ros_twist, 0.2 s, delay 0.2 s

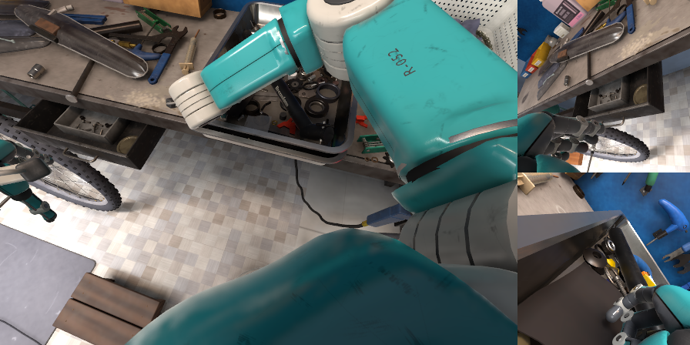R 431 -145 46, 19 -18 -96, 68 -69 27, 24, tips 10 7 72, 10 53 73, 4 29 49, -6 26 43, -14 26 39. L 313 129 152, 0 0 -100, -100 0 0, 63, tips 10 8 81, 14 -69 82, 3 -70 83, -8 -70 80, -19 -69 68. Camera 105 -31 376, 42 -23 -88, -49 -87 0

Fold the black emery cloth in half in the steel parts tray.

right_twist: {linear: {x: -0.014, y: 0.006, z: 0.007}, angular: {x: 0.00, y: 0.00, z: 0.00}}
right_gripper: {position: 0.016}
right_thumb: {thumb_x: 0.002, thumb_y: 0.007, thumb_z: 0.000}
right_index: {index_x: 0.005, index_y: -0.016, index_z: 0.001}
right_middle: {middle_x: 0.000, middle_y: 0.000, middle_z: 0.000}
right_ring: {ring_x: 0.000, ring_y: 0.000, ring_z: 0.000}
right_little: {little_x: -0.001, little_y: 0.000, little_z: 0.006}
left_twist: {linear: {x: 0.000, y: 0.000, z: 0.000}, angular: {x: 0.00, y: 0.00, z: 0.00}}
left_gripper: {position: 0.063}
left_thumb: {thumb_x: 0.000, thumb_y: 0.000, thumb_z: 0.000}
left_index: {index_x: 0.000, index_y: 0.000, index_z: 0.000}
left_middle: {middle_x: 0.000, middle_y: 0.000, middle_z: 0.000}
left_ring: {ring_x: 0.000, ring_y: 0.000, ring_z: 0.000}
left_little: {little_x: 0.000, little_y: 0.000, little_z: 0.000}
